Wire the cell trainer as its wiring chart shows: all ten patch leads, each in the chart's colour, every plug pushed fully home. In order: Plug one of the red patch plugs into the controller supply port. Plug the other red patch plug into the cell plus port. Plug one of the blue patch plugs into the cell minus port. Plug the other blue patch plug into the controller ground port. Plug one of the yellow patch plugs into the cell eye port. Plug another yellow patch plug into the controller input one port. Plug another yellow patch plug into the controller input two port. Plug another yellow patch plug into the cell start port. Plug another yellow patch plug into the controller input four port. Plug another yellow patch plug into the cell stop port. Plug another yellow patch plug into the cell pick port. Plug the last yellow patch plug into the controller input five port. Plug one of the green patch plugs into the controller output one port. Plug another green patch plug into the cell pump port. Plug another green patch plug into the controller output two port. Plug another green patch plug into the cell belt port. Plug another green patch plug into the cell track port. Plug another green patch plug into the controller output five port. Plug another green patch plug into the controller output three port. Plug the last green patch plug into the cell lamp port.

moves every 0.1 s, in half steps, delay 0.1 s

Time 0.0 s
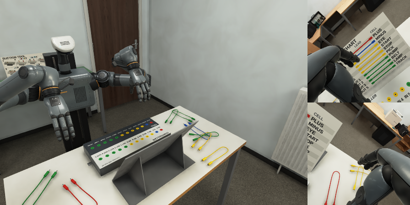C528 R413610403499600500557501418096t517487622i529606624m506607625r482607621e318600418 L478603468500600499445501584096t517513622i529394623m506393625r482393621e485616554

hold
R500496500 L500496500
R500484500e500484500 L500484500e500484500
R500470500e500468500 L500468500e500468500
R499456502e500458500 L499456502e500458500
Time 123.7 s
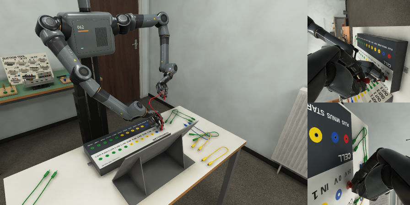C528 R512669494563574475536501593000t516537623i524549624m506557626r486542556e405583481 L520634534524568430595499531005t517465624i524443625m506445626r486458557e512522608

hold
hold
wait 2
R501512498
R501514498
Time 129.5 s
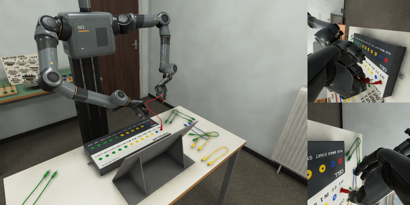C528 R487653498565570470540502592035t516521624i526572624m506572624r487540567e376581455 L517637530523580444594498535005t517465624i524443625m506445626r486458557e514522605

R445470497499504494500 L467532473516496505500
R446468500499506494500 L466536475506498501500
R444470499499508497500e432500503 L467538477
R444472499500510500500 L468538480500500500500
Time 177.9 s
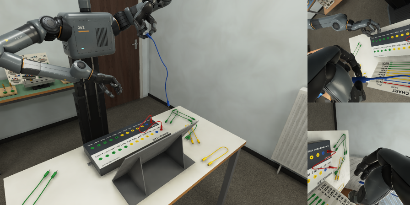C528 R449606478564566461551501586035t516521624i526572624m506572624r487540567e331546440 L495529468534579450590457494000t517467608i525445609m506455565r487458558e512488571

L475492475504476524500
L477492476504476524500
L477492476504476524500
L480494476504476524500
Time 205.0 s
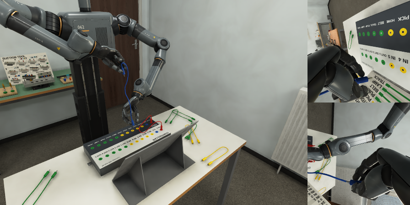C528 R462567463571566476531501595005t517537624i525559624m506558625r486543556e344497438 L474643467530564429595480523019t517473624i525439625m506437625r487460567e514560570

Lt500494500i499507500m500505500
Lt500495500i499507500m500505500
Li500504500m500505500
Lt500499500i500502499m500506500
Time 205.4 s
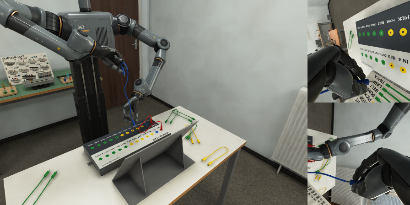C528 R462567463571566476531501595005t517537624i525559624m506558625r486543556e344497438 L474643467530564429595480523008t517469624i524445626m506443625r487460567e514560570

Lt500494498i499506498m500502499r500500499
Lt501489497i499508498m500503498r500500497
Lt501486496i499509497m500504497
Lr500500497
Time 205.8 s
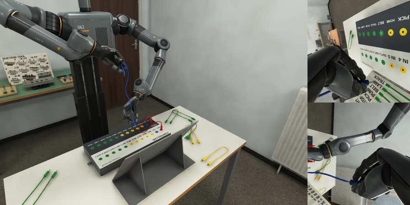C528 R462567463571566476531501595005t517537624i525559624m506558625r486543556e344497438 L474643467530564429595480523005t517468624i524447626m506445625r487460565e514560570

Lr500500497
Lr500500497
Lr500500497
hold
Lr500500497
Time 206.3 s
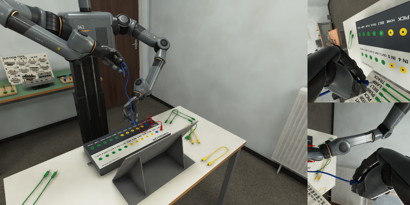C528 R462567463571566476531501595005t517537624i525559624m506558625r486543556e344497438 L474643467530564429595480523005t516468624i524447625m506446624r487460561e514560570

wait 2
Lr500499498
R499506502 L498500508502498501500
R499518506 L495498520504494505500
R498530508 L492498535504492509500r500499499
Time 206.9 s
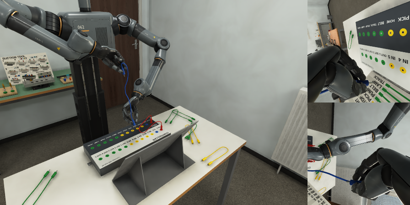C528 R462568463571566476531501595005t517537624i525559624m506558625r486543556e344498438 L474643467531564430595480523005t516468624i524448625m506446624r487459557e514559570

R496540510499502497500 L491500549506490513500
R495548511 L491500556508488514500
R498550511 L491500556508486514500
R499550509 L494500555507486516500
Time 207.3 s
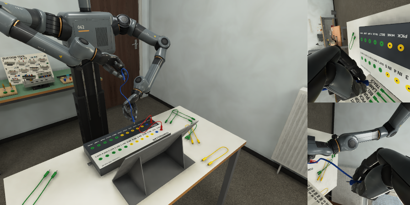C528 R461576465571566476532501595005t517537624i525559624m506558625r486543556e344506435 L472643477530570435595487529005t516468624i524448625m506446624r486458556e515558577

R499550509500502500500 L498500553507486516500
R499550509 L503502553507486516500
R499548506500502500500 L507502554507486516500
R499548506 L510502553507484519500
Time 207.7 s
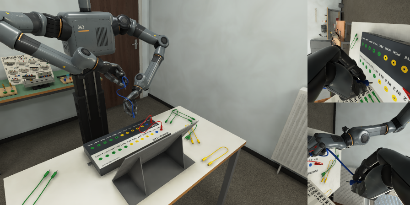C528 R461587467571566475532501595005t517538624i525559624m506558625r486543556e345516433 L471644489527577442592496539005t516468624i524448625m506446624r486458556e513558590

R498548511 L512500552507484519500
R501550510500502500500 L515506549506484513500
R502548508 L518514547501482506500
R504546509 L518522544500482500500
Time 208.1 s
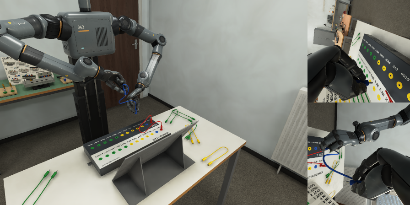C528 R461598468571566474534501594005t517538624i525559624m506558625r486543556e346527432 L474644501524583450587505550005t516468624i524448625m506446624r486458556e508558603

R504546509 L519528542500482500500
R508546510498502499500 L519532538500484500500
R509548508 L518538535500484500500
R511546509 L519540530499484497500
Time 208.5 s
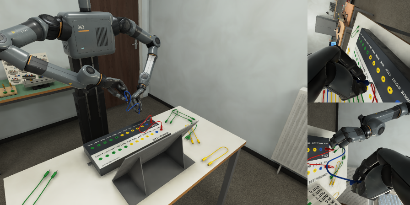C528 R463608470570566473534501594004t517538624i525559624m506558625r486543556e348538433 L478650510529583453579506561005t516468624i524448625m506446624r486458556e497563616

R513546510 L519542526499484497500
R513548510 L521544515500486500500
R513546510500502500500 L524544499
R514544508 L527540486
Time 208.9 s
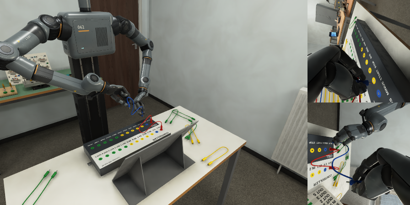C528 R465619472571566473534501594004t517538623i525559624m506558625r486543556e350549435 L482659516535583457572506569004t516468624i524448625m506446624r486458556e485571622

R512538507 L527528479
R509530508 L523516479
R506520509 L515506483
R504512505 L509500489
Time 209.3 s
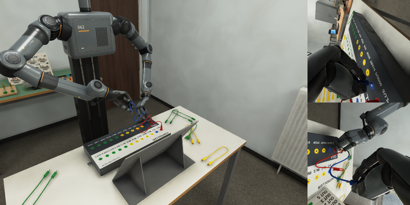C528 R468627474570566473535501594004t517538623i525559624m506558625r486543556e353557437 L488666512535583457572506570004t516468624i524448625m506446624r486458556e484576617

R501504503 L505498496
hold
L500500500
hold
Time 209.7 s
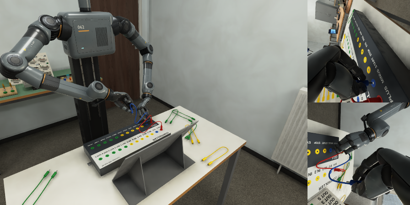C528 R468629475570566472535501594004t517538623i525559624m506558625r486543556e353558438 L489666511535583457572506570004t516468624i524448625m506446624r486458556e485576616

hold
L501500498
L501500498497500501500
L499502497
L501502498497498501500
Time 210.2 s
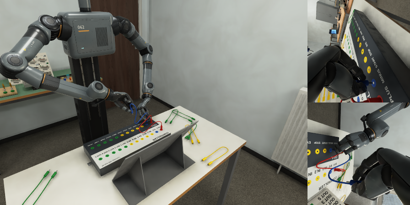C528 R468629475570566472535501594004t517538623i525559624m506558625r486543556e353558438 L489666510535583456571507570004t516468624i524448625m506446624r486458556e485577616

L500500496
L500500496499500502500
hold
hold
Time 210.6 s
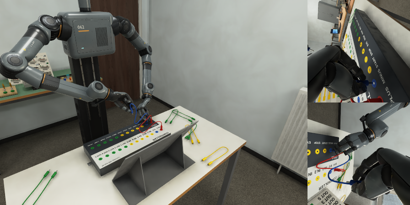C528 R468628475570566472535501594004t517538623i525559624m506558625r486543556e353558438 L489666510534583455571508570004t516468624i524448625m506446624r486458556e483578616

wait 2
Rt502510497 L500502500
hold
L500502500
L500502500
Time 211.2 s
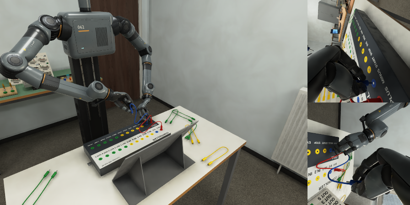C528 R468629475570566472535501594004t518538624i525559624m506558625r486543556e353558438 L490667510534583455571508570004t516468624i524448625m506446624r486458556e483578616

L499502502
L499504502
L498506499
hold
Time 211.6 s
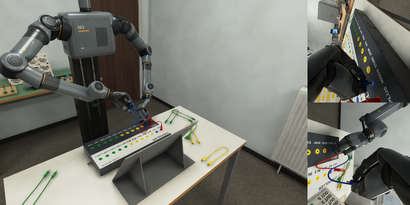C528 R468629475570566472535501594004t518538624i525559624m506558625r486543556e353558438 L489667510534583456571508570004t516468624i524448625m506446624r486458556e483578616

L499504497
hold
Rt500510497 L500502500
hold
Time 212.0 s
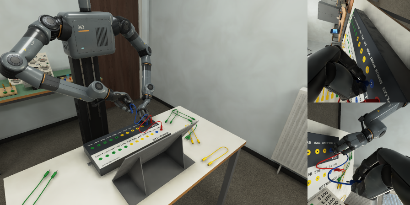C528 R468629475570566472535501594004t518538624i525559624m506558625r486543556e353558438 L489668509534583455571508570004t516468624i524448625m506445624r486458556e482579615

hold
Lt502485496i499508497m500505497
Lt503477492i499513495m500509495r500500501
Lt504472489i499515494m500512494
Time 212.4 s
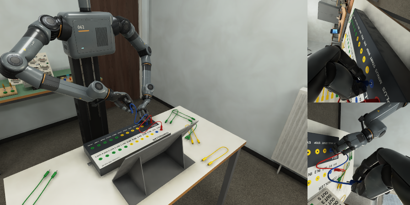C528 R468629475570566472535501594004t517538624i525559624m506558625r486543556e353558438 L489668509534583456571508570004t515468624i524448625m506445624r486458556e482579615

Lt505472489i499515494
L501502498r500499500
L501506498t505472489i499515494
L501508498
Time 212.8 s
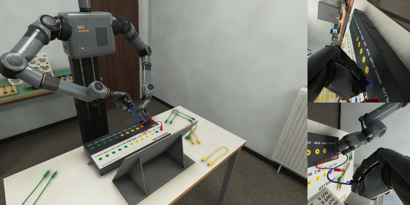C528 R468628475570566472535501594004t517538624i525559624m506558625r486543556e353558438 L489668510534583456571508570002t515466624i524449625m506445625r486458557e482579615

L503510499
L503510499t505471488i499515493m500513493r500500499
L503508499
L503510499
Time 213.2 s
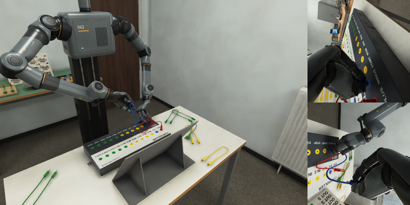C528 R468628475570566472535501594004t517538624i525559624m506558625r486543556e353558438 L489670510534583455571508570002t514467624i524450625m506445625r486457557e481580615

L501512498
L501514498
L504516498500500500500
L504516498
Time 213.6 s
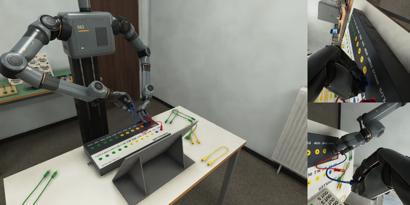C528 R468628475570566472535501594004t517538624i525559624m506558625r486543556e353558438 L489670510534582455571508570002t513467624i524451624m506445625r486457556e481581614

L504518498
hold
hold
hold
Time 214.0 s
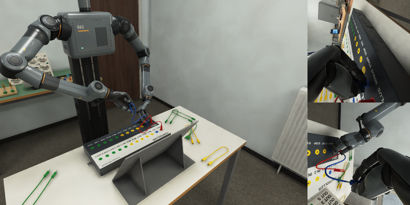C528 R468628475570565472535501594004t517538624i525559624m506558625r486543556e353558438 L489671510535582455571508570001t512466623i524453624m506445625r486457556e480581614

hold
hold
L503506495
L503504495
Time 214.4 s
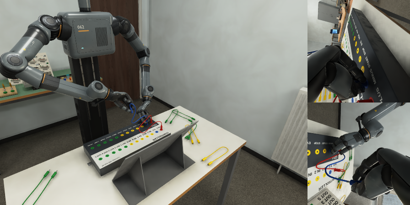C528 R468628475570566472535501594004t517538624i525559624m506558625r486543556e353558438 L489671510534582455571508570001t512466623i524453624m506445625r486457556e480582614

hold
L503502495
Lt508471489i499512495
Rt499510497 Lt507479493i500505498m500507496r500501502
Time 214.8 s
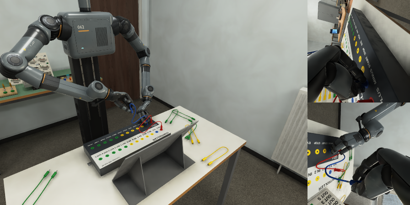C528 R468628475570566472535501594004t517538624i525559624m506558625r486543556e353558438 L489671510534583455571508570001t512467623i524453624m506445625r486457556e480581614

Lt505495498i501491501m500496498r500503506
Lt505505500i502482501m500489500r500501506
Lt504507500i502482501m500488500r500502507
Lt503508500i501484500r500500506
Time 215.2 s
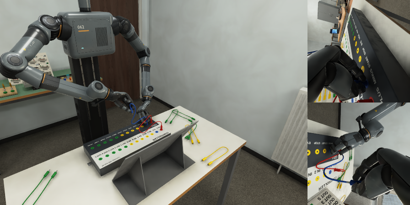C528 R468628475570566472535501594004t517538624i525559624m506558625r486543556e353558438 L489671510534583455571508570007t515467623i524447624m506440624r487459561e480581614

Li501493500m500497500r500501505
Lt500501500r500500504
Li500501500
hold
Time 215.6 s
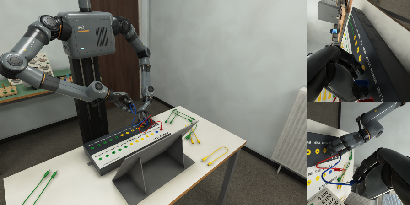C528 R468629474570566472535501594004t517538624i525559624m506558625r486543556e353558438 L490672509534583455571508570026t518475623i525432625m506432624r487460567e480582614

L500500500
Lr500500499
hold
hold
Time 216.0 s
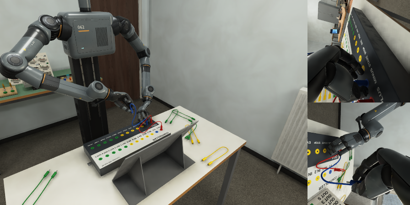C528 R468629475570566472535501594004t517538624i525559624m506558625r486543556e353558438 L490672509534582455571508570025t517474623i525433625m506432624r487460568e480582614

Lr500499499
L499498502
L490490508
L481478516
L475466525
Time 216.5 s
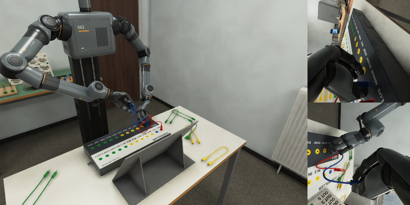C528 R468629475570566472535501594004t517538624i525559624m506558625r486543556e353558438 L488670510534583455571508570025t517474623i525433625m506432624r487459567e480581615

L474456531r500501500
L482448533
R502500501 L496446530
R513502498501500503500t501510497 L507444528
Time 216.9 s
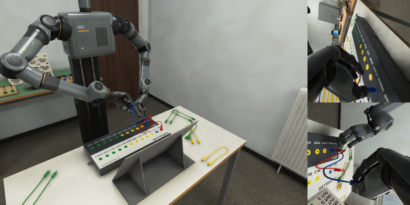C528 R468628475570566473535501594004t517538624i525559624m506558625r486543556e353558438 L484660517534583455571508570025t517474623i525433625m506432624r487460567e481573623

R524504496500500507500 L517444527498504499500
R538504495501500510500 L526448526496512495500
R544506497500500512500 L534454525494520491500
R548508499502500513500 L540456527492524490500
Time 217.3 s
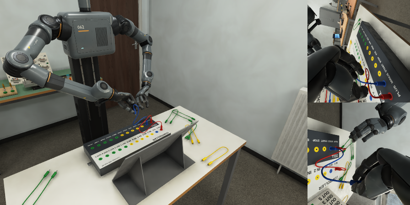C528 R473629474567569473535503594004t517538624i525559624m506558625r486543556e361555436 L487649522534581453574508567025t517474623i525433625m506432624r487460567e484562630

R547508501502500513500 L544462527492522490500e495474520
R546510502502500513500 L550468526492520490500
R544512506500500512500 L553472525492520490500
R541514509500500512500 L555476525494520491500
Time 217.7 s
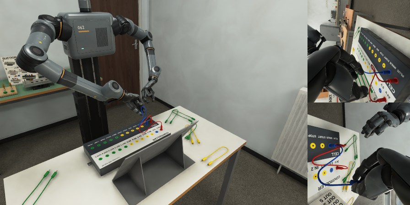C528 R485632474560575473535505594004t517538624i525559624m506558625r486543556e378549434 L498640528530575442586505551025t517474623i525433625m506433624r487460567e484556634

R541516513500500512500 L556484523494518491500
R542518516 L561486519494516491500
R538518519 L562488514495514492500
R534518516 L558490512497512493500
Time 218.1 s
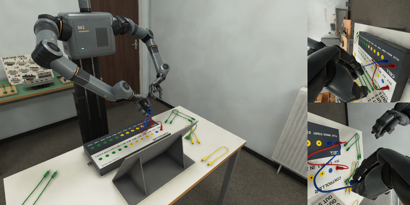C528 R493636477555579473534508594004t517538624i525559624m506558625r486543556e392546438 L511636532527570434592502539025t517474623i525433625m506433624r487460567e485553634

R534520516 L549494509496510495500
R534522516 L535498508498508496500
R535524519 L525500506499506497500
R533526518 L514500504
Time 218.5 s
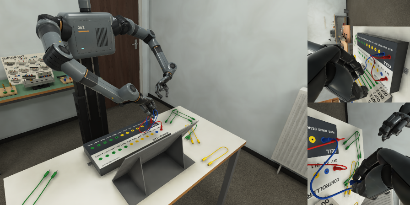C528 R501641481555579473534508594004t517538624i525559624m506558625r486543556e400550443 L520635534524568431595500532025t517474623i525433625m506433624r487460567e489553631

R527530517
R520534513
R513540510
R504544509
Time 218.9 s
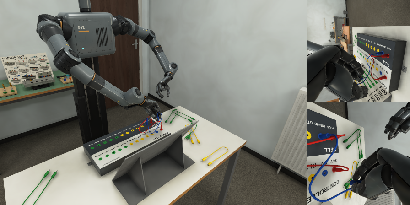C528 R507648484555579473534508594004t517538624i525559624m506558625r486543556e406556450 L521635535524568431595499532025t517474623i525433625m506433624r487460567e489553630

R495544509
R492544509
R491544511
R492540509
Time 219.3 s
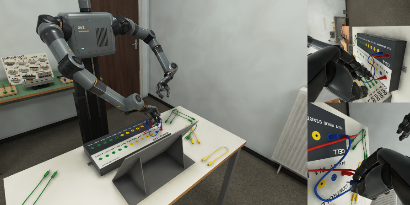C528 R506658486555579473534508594004t517538624i525559624m506558625r486543556e406564456 L521635535524568431595499532025t517474623i525433625m506433624r487460567e489553630

R494532506
R498526503
R499520502
R498510499
